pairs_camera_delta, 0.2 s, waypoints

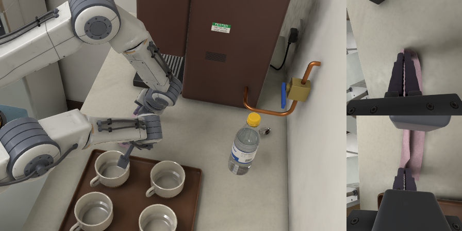R -146 72 1103, -35 16 92, 80 56 21, 2. L -109 -9 1179, -39 22 90, 80 56 21, 2. Camera 893, 6 -67 -74

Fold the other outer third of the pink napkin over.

R: position x=-5 y=-4 z=-2 grip=+14 | L: position x=-4 y=-3 z=-1 grip=+14
